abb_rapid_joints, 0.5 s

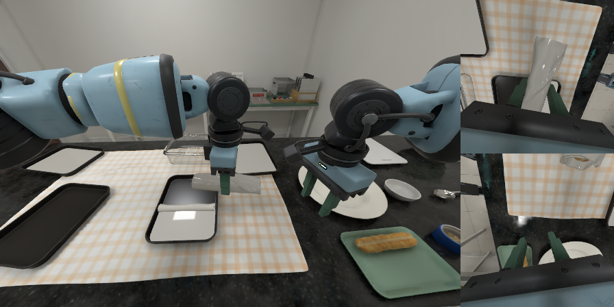R joints 153 44 -110 117 -67 84 -40, 431 -190 122, 0 -1 -100, 95 31 0, 44. L joints 140 13 -97 90 111 -88 -21, 482 9 126, 0 0 -100, -99 10 0, 40. Torso joints 385. Base. Head 0 35. Camera 210 -1 405, 82 0 -57, 0 -100 0
T_ROB_R: MoveAbsJ [152.6,43.7,-109.8,117.1,-66.6,84.0,-40.1], vmax, fine, tool0;
T_ROB_R: g_MoveTo 44.1;
T_ROB_L: MoveAbsJ [140.2,13.2,-97.3,90.1,111.2,-88.1,-20.6], vmax, fine, tool0;
T_ROB_L: g_MoveTo 40.2;
Set_torso [384.8];
Set_base [0.0,0.0,0.0];
Set_head [0.1,35.1];

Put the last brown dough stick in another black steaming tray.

T_ROB_R: MoveAbsJ [152.6,43.4,-109.8,117.1,-66.5,84.0,-39.9], vmax, fine, tool0;
T_ROB_L: MoveAbsJ [140.2,13.5,-97.2,90.3,111.2,-88.1,-20.6], vmax, fine, tool0;
T_ROB_L: g_MoveTo 38.1;
Set_base [0.6,-8.8,0.0];
